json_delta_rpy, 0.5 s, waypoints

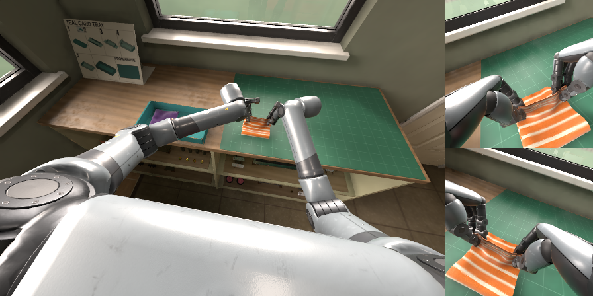R 629 -132 854, -10 34 -93, 99 -3 -12, 0, tips 16 38 124, 24 52 125, 6 52 125, -13 48 121. L 635 -30 857, -12 -34 -93, -99 3 12, 0, tips 16 -37 124, 24 -51 125, 6 -49 125, -13 -48 121. Base. Head 10 60. Camera 116 12 1421, 49 9 -87, 17 -98 0

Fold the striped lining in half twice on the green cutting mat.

{"right": {"position": {"x": 9.3, "y": 0.9, "z": -9.3}, "rotation": {"roll": 0.0, "pitch": 2.7, "yaw": 0.0}, "thumb": {"thumb_x": 2.2, "thumb_y": 15.8, "thumb_z": -5.1}, "index": {"index_x": -1.1, "index_y": -11.0, "index_z": -4.3}, "middle": {"middle_x": 0.0, "middle_y": -4.3, "middle_z": -1.9}, "ring": {"ring_x": -0.4, "ring_y": 0.3, "ring_z": -0.1}}, "left": {"position": {"x": 8.9, "y": -0.7, "z": -10.0}, "rotation": {"roll": 0.2, "pitch": 2.9, "yaw": 0.0}, "thumb": {"thumb_x": 1.9, "thumb_y": -14.8, "thumb_z": -4.9}, "index": {"index_x": -1.0, "index_y": 9.5, "index_z": -3.2}, "middle": {"middle_x": 0.0, "middle_y": 4.6, "middle_z": -1.9}, "ring": {"ring_x": -0.5, "ring_y": -0.4, "ring_z": 0.0}}, "head": {"pan": -0.1, "tilt": -0.1}}
